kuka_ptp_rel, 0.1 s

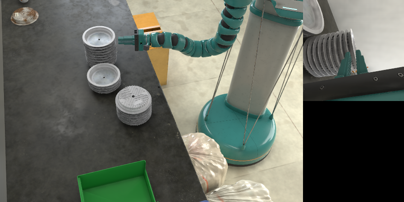R joints 53 1 15 36 -4 -20 -58, 435 -648 179, 52 -85 -1, 1 0 100, 13. Torso joints 548. Camera 1631 174 1406, -57 -30 -76, -49 87 2

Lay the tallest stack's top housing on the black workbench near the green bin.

PTP_REL {A1 1.88, A2 0.07, A3 0.37, A4 -0.06, A5 2.08, A6 0.34, A7 -0.38}
GRIP(9.0)
